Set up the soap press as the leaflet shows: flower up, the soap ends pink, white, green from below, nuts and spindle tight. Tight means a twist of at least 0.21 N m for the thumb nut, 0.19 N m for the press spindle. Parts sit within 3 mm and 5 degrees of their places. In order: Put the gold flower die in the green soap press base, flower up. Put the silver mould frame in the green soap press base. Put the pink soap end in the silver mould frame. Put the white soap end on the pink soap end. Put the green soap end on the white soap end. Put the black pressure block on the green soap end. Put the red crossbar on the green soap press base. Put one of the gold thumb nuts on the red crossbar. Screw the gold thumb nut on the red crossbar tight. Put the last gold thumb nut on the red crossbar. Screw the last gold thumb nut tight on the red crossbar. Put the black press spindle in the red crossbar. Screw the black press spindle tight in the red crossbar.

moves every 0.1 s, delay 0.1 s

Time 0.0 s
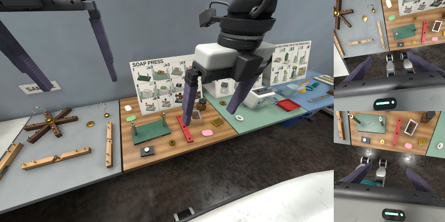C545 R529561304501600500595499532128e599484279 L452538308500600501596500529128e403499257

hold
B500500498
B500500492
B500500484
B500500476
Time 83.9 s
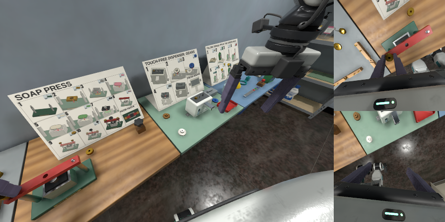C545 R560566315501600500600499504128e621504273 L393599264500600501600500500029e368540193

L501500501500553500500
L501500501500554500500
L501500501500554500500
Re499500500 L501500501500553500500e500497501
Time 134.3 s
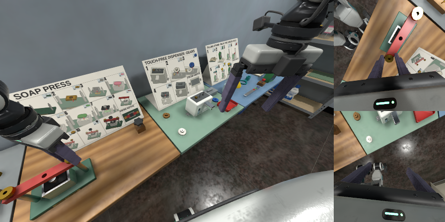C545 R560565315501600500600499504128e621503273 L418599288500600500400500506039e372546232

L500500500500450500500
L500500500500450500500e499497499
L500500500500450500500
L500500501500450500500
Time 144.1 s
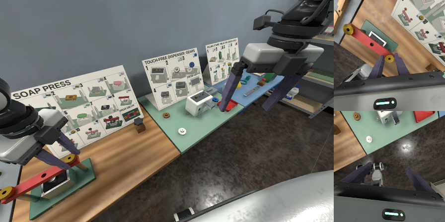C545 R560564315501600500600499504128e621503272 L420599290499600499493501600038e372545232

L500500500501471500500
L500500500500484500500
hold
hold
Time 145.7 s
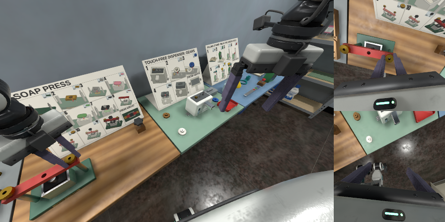C545 R560564315501600500600499504128e621503272 L421599289499600500568500574029e372545232

L500500499500550500500
L500500499499551500500
L500500499499551500500
L500500499500551500500e499497498
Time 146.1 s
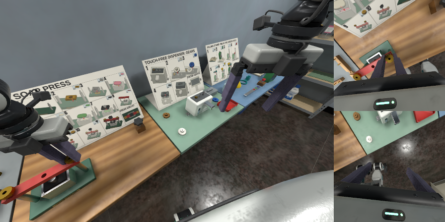C545 R560564315501600500600499504128e621503272 L422599288500600501600500505029e372546232

L500500499500551500500
L499500499500550500500
L499500499500550501500
L499500499500551501500
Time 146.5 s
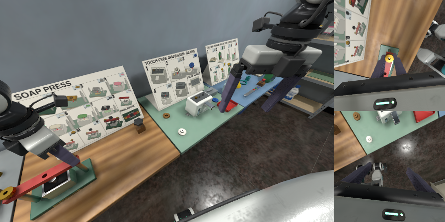C545 R560565315501600500600499504128e621503272 L421600287501600501575500434029e372546232

L499500499500551501500
L499500499500550501500
L499500500500550501500e500496501
L499500500500551500500
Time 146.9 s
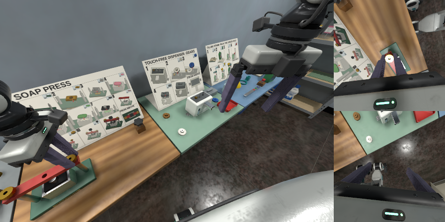C545 R560565315501600500600499504128e621503272 L420599286501600500508500400029e372546232

L499500500500551500500
L499500500500551500500
L499501500500550500500
L499501500501545500500
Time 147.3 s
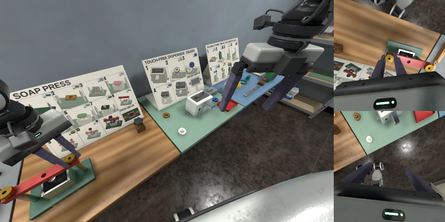C545 R560564315501600500600499504128e621503272 L419599287501600499436500423029e372546232

L499501500501540500500
L499501500500534500500
L499501500500528500500
L499501500500522500500e499498498
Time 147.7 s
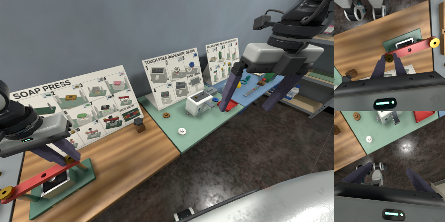C545 R560564315501600500600499504128e621503272 L418599287501600499406500466029e372546232

L499501500500517500500
L499501500500510500500
hold
hold
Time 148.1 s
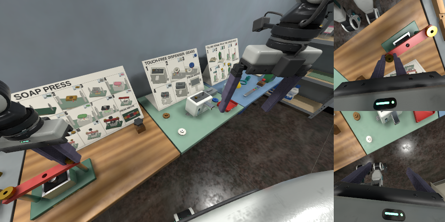C545 R560565315501600500600499504128e621503273 L418600288501600499402500481028e372546232

L500500500500500500500
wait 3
L500500500500500500515
hold
L499500500500501500500
hold
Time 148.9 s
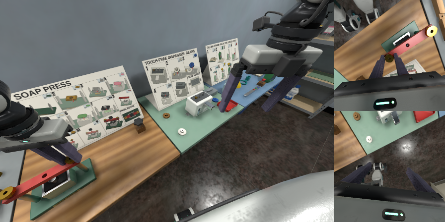C545 R560565315501600500600499504128e621503273 L418600288501600499402500482043e372546232

hold
hold
L500492501
L501484502500499500500
L505482506500495500500
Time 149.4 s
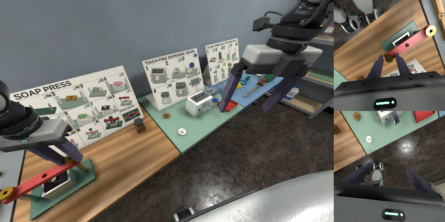C545 R560565315501600500600499504128e621503273 L418597288501600499402501482043e372545233

L510484513500489500518
L518490523500479500500
L524496530500470500500e517487534
L527499533500465501500e521486536
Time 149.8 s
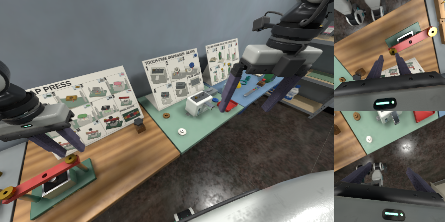C545 R560565315501600500600499504128e621503273 L424592295501600499409501458056e377542244

L528498533500463501500e525490535
L529499533501462500500
L528499534501462500500
L526499533501462500500
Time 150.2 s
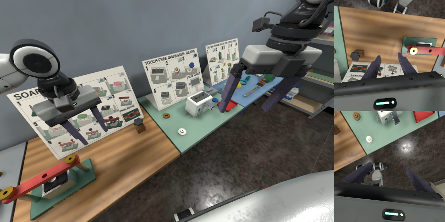C545 R560565315501600500600499504128e621503273 L437591309500600499446499416061e389539260

L525500533501462500500
L526502533501463500500
L527505533501463500500
L528509534501463500500e535498521
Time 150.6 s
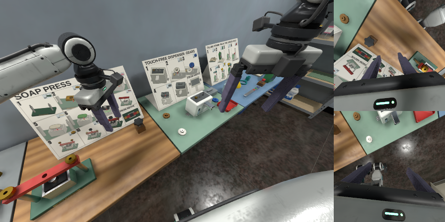C545 R560565315501600500600499504128e621503273 L450591324500600499501499400061e403538272

L527515534501464500500
L525522530501468500500
L521527525501475500500
L512524516501486500500
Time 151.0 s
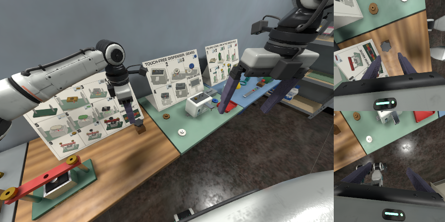C545 R560567315501600500600499504128e621504273 L462600338500600499550499413061e420542279

L505520507
L501511502
L500504500
hold
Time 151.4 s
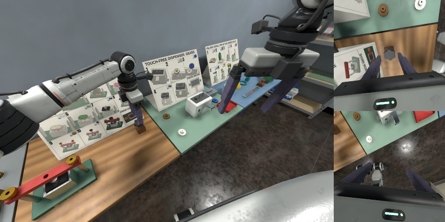C545 R560566315501600500600499504128e621504273 L464607341500600500557500418061e422545280

hold
Re499505499 L500506499
L501512498
L500515499
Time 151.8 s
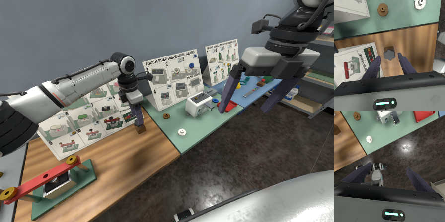C545 R560565315501600500600499504128e621503273 L464608340500600500556500417061e421545280

L500513499
L500513499
L500512500
L500507500
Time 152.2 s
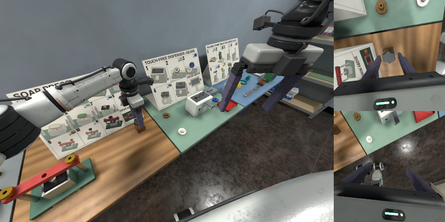C545 R560564315501600500600499504128e621503273 L464613340500600500556500417061e421548279

L500502500
hold
L500500501500499499460
L500500500500499499460
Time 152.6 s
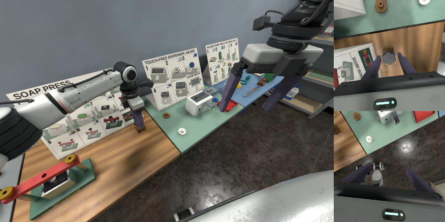C545 R560565315501600500600499504128e621503273 L464614340501600500557500418061e421549279

L500500500500500500460
L500500500500501500460
L500500500500500500490
L500500500500500500490
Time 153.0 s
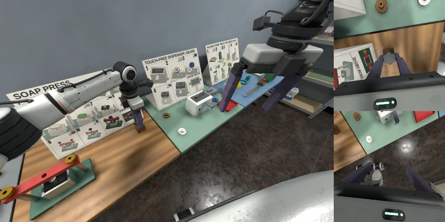C545 R560565315501600500600499504128e621503273 L464614340501600500557500418044e421549279

L500500500500500500490
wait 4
L500491500
L499480500
L498471498
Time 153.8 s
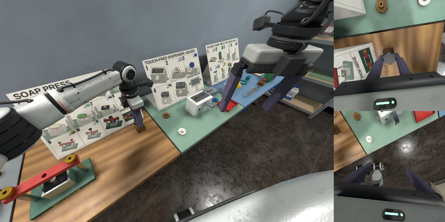C545 R560565315501600500600499504128e621503272 L464612340501600500557500418044e421547279

L496468495500499500500
L487470485500491500500
L476474474500482500500e465489487
L469477467499474500500e458491481
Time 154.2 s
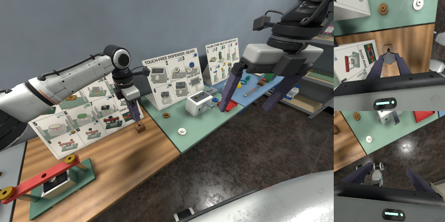C545 R560565315501600500600499504128e621503272 L460599335501600501564500424044e411541276

L466479463499468500500e458495477
Re500500500 L466480463499464500500e460491474
L467481464498461500500e463482471
L467483465498460499500e466486470
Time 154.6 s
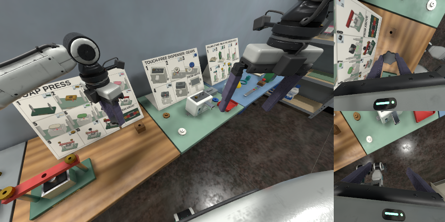C545 R560564315501600500600499504128e621503273 L446589321500600502593501464044e394536264

L467484466499460499500e470492470
L467484465499460500500e471485465
L469485464499459500500e473483462
L469487463499459500500e475489460
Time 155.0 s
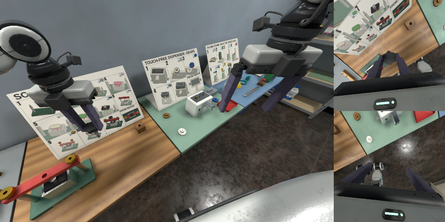C545 R560565315501600500600499504128e621503273 L432582306500600502597500524044e380531248

L468490462499460500500
L466494462499461499500
L466499462499462499500
L467503463499466500500
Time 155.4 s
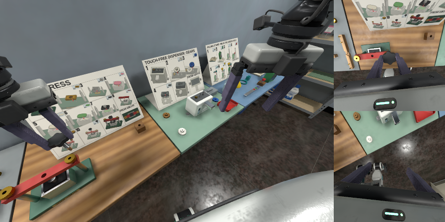C545 R560564315501600500600499504128e621503273 L418578290500600502566499575044e371531228

L470506466499473500500
L480510477499484500500
L490513488
L496510496
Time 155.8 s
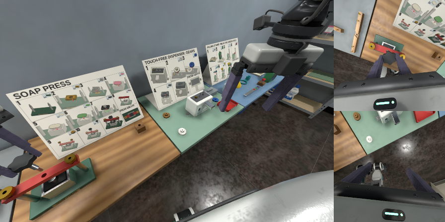C545 R560564316501600500600499504128e621503273 L407582278499600501538499593044e368534214

L499505499
hold
hold
hold
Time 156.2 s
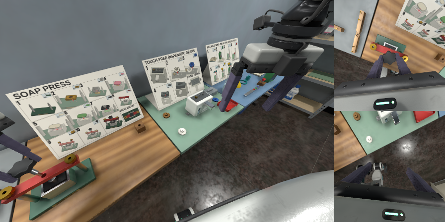C545 R560564315501600500600499504128e621503273 L406584278499600501538500592044e368535213

hold
L501501501
L501503501
L501505500
L500505500
L500505500
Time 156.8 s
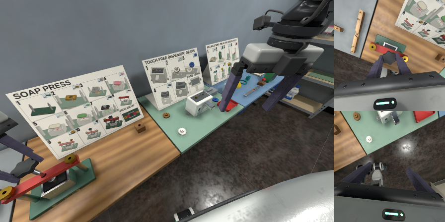C545 R560564315501600500600499504128e621503273 L406586278499600501538500592044e368535213

L500505500
L500505500
L500505500
L500505500
